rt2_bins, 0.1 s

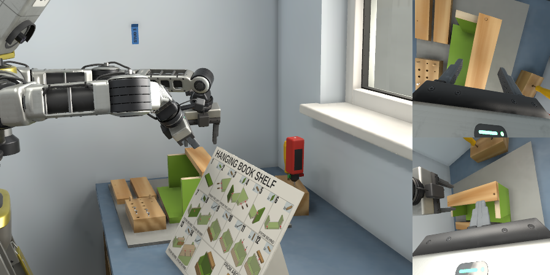R 545 -32 240, 58 41 -70, 1 -87 -49, 0. L 614 133 205, 5 34 -94, 99 -11 2, 80. Base. Camera 80 -1555 613, 30 93 -22, 95 -32 -3

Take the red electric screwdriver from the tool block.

0 128 128 128 128 128 128 255 125 126 131 126 128 125 69 128 128 128
